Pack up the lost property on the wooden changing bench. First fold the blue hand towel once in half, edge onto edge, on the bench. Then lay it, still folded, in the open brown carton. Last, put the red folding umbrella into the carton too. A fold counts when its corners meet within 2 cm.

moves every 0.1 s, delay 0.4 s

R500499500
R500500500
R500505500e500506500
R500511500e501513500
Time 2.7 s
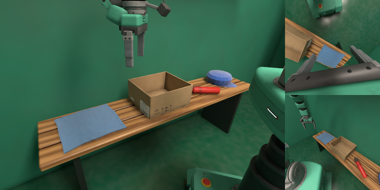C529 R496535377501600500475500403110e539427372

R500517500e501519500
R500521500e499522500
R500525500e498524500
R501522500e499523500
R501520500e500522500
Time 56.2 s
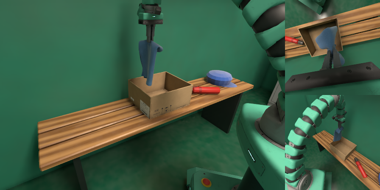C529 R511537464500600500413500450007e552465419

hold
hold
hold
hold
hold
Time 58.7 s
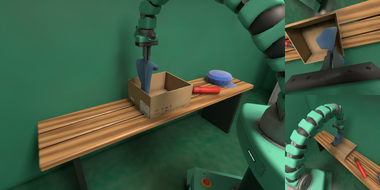C529 R507564464500600500413500450007e547476423

R518526511503500497500
R522526513503500495500
R524525514503500494500
R525526514504500494500
R524526514504500495500
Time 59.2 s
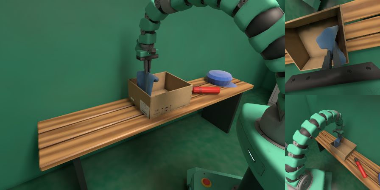C529 R510581466503600502413503451007e545485427

R524526514504500495500
R524525513504500494500
R525525513504500493500
R524523514504500493500
R524521515505500492500
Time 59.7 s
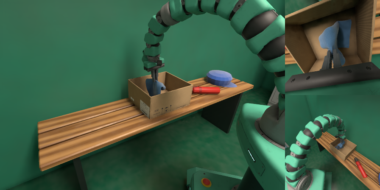C529 R523596473513599508414515451007e546493432

R525521515506500492500
R524522514506499492500
R522521513505500492500
R517521510504500493500
R509519506503500496500
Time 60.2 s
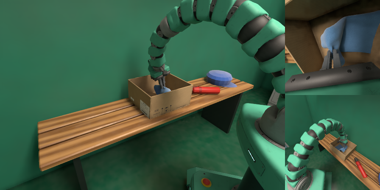C529 R536610480526595515417530453007e545503437

R502519502
R498517499
R498514498501500500520
R498507499
hold
